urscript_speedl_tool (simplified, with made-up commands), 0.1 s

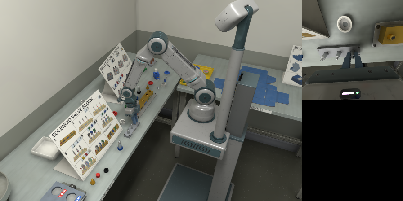R -85 1108 1262, 16 98 -7, 40 0 92, 12. Base. Camera 1148, 1 60 80, 100 -1 0

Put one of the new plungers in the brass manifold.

speedl(in_tool([-0.004, 0.002, -0.030, 0.00, 0.00, 0.00]), a=5)
rq_move(255)
set_base([0.000, 0.000, 0.00])
